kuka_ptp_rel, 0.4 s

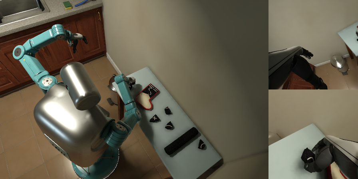R joints 50 -2 -56 81 -2 -95 70, 546 -2 826, 0 0 -100, 95 -32 0, 32, tips 15 14 124, 15 79 126, 6 44 73. L joints 94 83 -55 124 83 -88 39, 431 368 1130, 0 0 -100, -100 0 0, 96, tips 15 12 123, 21 -106 124, 4 -106 125. Torso joints 285. Base. Camera -112 -418 2055, 45 25 -86, 58 -82 6

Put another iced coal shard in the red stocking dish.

R: PTP_REL {A1 -0.05, A2 -0.03, A3 -0.03, A4 0.01, A5 -0.05, A6 -0.01, A7 0.04}
R: GRIP(23.5)
R: SET_thumb({thumb_x -0.1, thumb_y 4.6, thumb_z 0.0})
R: SET_index({index_x 0.0, index_y -5.2, index_z -0.3})
R: SET_middle({middle_x 0.0, middle_y -0.1, middle_z 1.0})
